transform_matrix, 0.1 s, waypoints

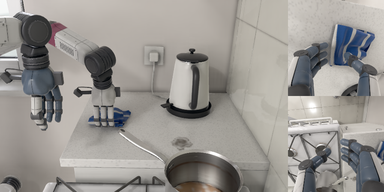R 575 -189 1063, 1 0 -100, 0 100 0, 22, tips 0 -21 145, 23 19 146, 0 19 146, -23 19 147. L 693 35 946, 0 25 -97, 0 97 25, 40, tips 0 29 145, 23 -27 147, 0 -29 146, -23 -27 147. Camera 843 -807 1416, -2 91 -41, 100 2 0
right matrix: -1.000 -0.001 0.005 0.575 -0.001 1.000 -0.001 -0.189 -0.005 -0.001 -1.000 1.063; gripper: 0.022; thumb: 0.000 -0.021 0.145; index: 0.023 0.019 0.146; middle: 0.000 0.019 0.146; ring: -0.023 0.019 0.147
left matrix: -1.000 0.001 -0.004 0.693 0.000 0.968 0.251 0.035 0.004 0.251 -0.968 0.946; gripper: 0.040; thumb: 0.000 0.029 0.145; index: 0.023 -0.027 0.147; middle: 0.000 -0.029 0.146; ring: -0.023 -0.027 0.147

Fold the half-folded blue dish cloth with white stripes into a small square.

right matrix: -1.000 0.000 0.005 0.574 0.000 1.000 0.001 -0.189 -0.005 0.001 -1.000 1.063; thumb: 0.000 -0.022 0.146; index: 0.023 0.018 0.147; middle: 0.000 0.018 0.146; ring: -0.023 0.020 0.147
left matrix: -1.000 -0.002 0.007 0.693 0.000 0.967 0.255 0.036 -0.007 0.255 -0.967 0.953; gripper: 0.041; thumb: 0.000 0.031 0.145; index: 0.023 -0.028 0.147; ring: -0.023 -0.028 0.147
